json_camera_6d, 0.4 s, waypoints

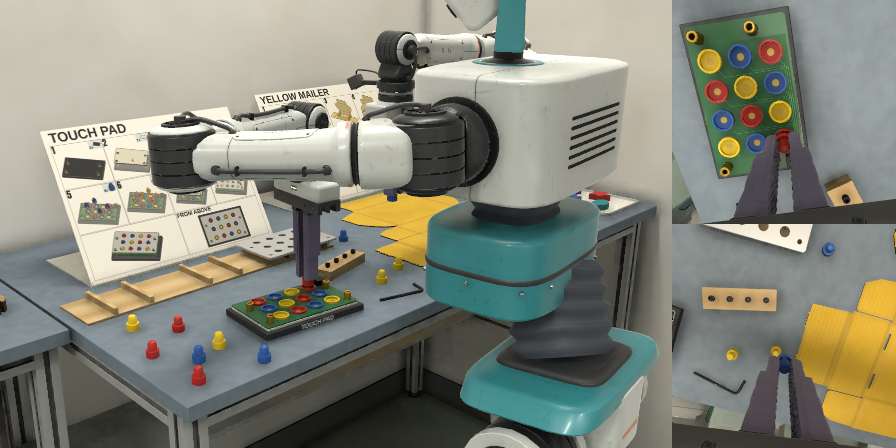R 109 -68 1460, 0 95 31, 63 -24 74, 12. L -50 80 1325, 0 95 30, -61 -24 76, 12. Base. Camera 1354, 0 -95 -30
{"right": {"position": [0.109, -0.068, 1.460], "rotation": [-0.774, -0.194, 0.603, 0.633, -0.240, 0.736], "gripper": 0.012}, "left": {"position": [-0.050, 0.080, 1.325], "rotation": [-0.794, 0.185, -0.579, -0.608, -0.240, 0.757], "gripper": 0.012}, "base": [0.000, 0.000, 0.000]}

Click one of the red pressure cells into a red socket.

{"right": {"position": [0.109, -0.068, 1.460], "rotation": [-0.774, -0.194, 0.603, 0.633, -0.239, 0.736], "gripper": 0.000}, "left": {"position": [-0.049, 0.085, 1.327], "rotation": [-0.794, 0.185, -0.579, -0.608, -0.240, 0.757], "gripper": 0.000}, "base": [0.000, 0.000, 0.000]}
